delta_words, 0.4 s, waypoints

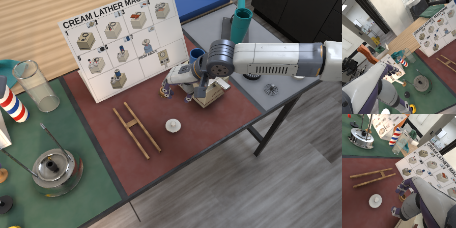R 24 658 489, 0 100 0, -92 0 39, 38, tips 15 20 125, 24 73 125, 7 73 125, -10 40 66, -22 39 59. L -310 385 202, 0 100 0, 54 0 -84, 96, tips 15 12 123, 21 -106 124, 4 -106 125, -13 -107 122, -28 -104 102. Camera 794, 0 84 54, 100 0 0

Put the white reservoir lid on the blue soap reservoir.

R left 14 down 73 near 32 tipaway 0 close 1t500500500i500500500m500500500r500500500l501500500 L right 0
